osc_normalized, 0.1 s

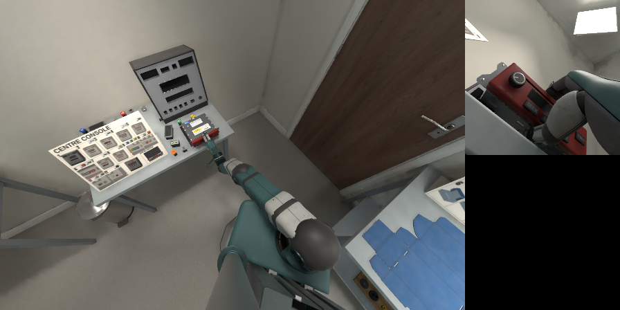R 483 565 54, 61 79 -8, 5 6 100, 44, tips 15 15 125, 21 73 125, 4 74 125. Base. Head 20 62. Camera 2 197 879, 44 16 -88, 34 -94 0

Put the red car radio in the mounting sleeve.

[-0.008, -0.010, 0.054, 0.000, 0.000, 0.000, 0.39, 0.005, 0.024, -0.006, 0.002, -0.011, -0.007, -0.001, -0.012, 0.002, 0.000, 0.000, 0.000, 0.000, 0.000]
